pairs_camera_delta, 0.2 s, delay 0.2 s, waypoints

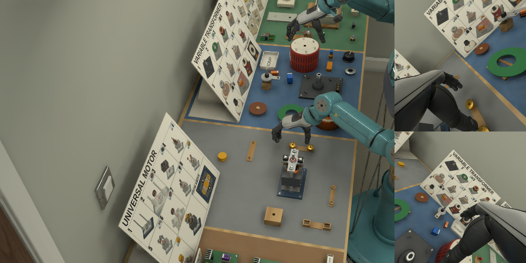R 390 -332 1969, 10 69 72, -96 -13 25, 96, tips 15 -12 123, 21 106 124, 4 106 125. L 322 26 1852, 10 69 72, 96 11 -24, 81, tips 15 0 124, 23 -93 125, 6 -98 125. Base. Camera 2280, -10 -69 -72

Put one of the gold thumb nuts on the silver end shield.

R: position x=+0 y=+0 z=+0 | L: position x=+2 y=+9 z=+12 rotation rx=+0.1 ry=+0.3 rz=+0.3 grip=-38 thumb thumb_x=+0 thumb_y=-20 thumb_z=+0 index index_x=+0 index_y=+20 index_z=+0 middle middle_x=+0 middle_y=+19 middle_z=+0 | base forward=+0 left=+0 turn_left=+0.0
